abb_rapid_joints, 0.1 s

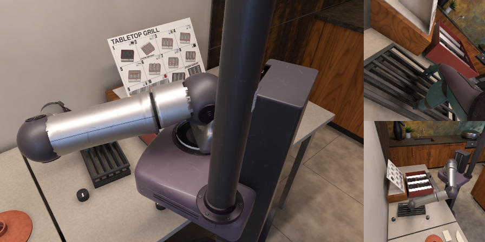R joints -42 99 -65 75 51 66 103, 527 -60 62, -1 -1 -100, -50 -87 2, 79, tips 15 0 125, 24 94 126, 7 95 126, -10 43 56, -22 42 51. Torso joints 865. Base. Camera -151 461 833, 39 -67 -64, -86 -51 1
MoveAbsJ [-41.9,99.0,-64.7,75.1,50.8,65.8,102.7], vmax, fine, tool0;
g_MoveTo 79.2;
Set_thumb [15.0,0.2,125.3];
Set_index [23.9,94.3,125.6];
Set_middle [6.6,94.6,125.8];
Set_ring [-9.9,42.6,55.9];
Set_little [-22.0,41.9,51.0];
Set_torso [865.5];
Set_base [0.0,0.0,0.0];

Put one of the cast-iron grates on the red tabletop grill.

MoveAbsJ [-43.1,97.8,-65.6,77.2,51.0,66.4,101.5], vmax, fine, tool0;
g_MoveTo 64.7;
Set_thumb [17.1,40.6,121.9];
Set_index [22.6,71.9,125.4];
Set_middle [5.7,73.8,123.4];
Set_ring [-10.1,42.0,56.3];
Set_little [-21.6,41.9,51.1];
Set_torso [868.9];
